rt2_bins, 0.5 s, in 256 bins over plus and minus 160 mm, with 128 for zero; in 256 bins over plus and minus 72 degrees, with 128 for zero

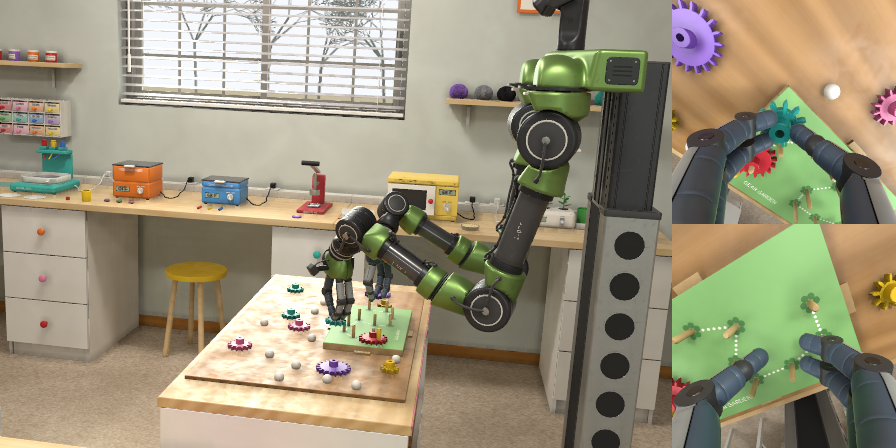R 454 -138 850, 0 1 -100, -36 -93 -1, 28, tips 0 -23 146, 12 22 147, -12 21 147. L 527 86 861, 1 1 -100, 65 -76 0, 12, tips 0 14 145, 12 -15 147, -12 -16 147. Base. Camera 255 1837 1434, 16 -97 -20, -98 -17 4

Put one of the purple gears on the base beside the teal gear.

0 136 41 128 128 127 106 199 128 128 128 128 128 128 128 128 128 77 60 127 129 129 114 255 128 128 128 128 128 128 128 128 128 128 128 128
